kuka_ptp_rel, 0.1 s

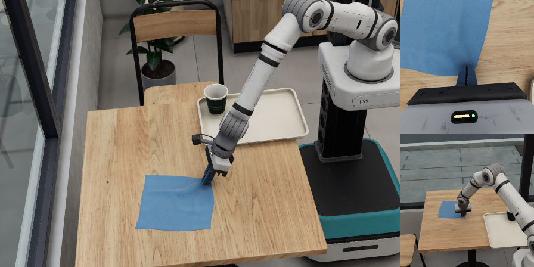R joints 56 53 88 -34 21 59, 410 -591 16, 4 -41 -91, -100 -9 0, 2. Torso joints 441. Camera 1753 -642 1421, -74 2 -67, 8 99 -6

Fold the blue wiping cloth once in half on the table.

GRIP(4.3)
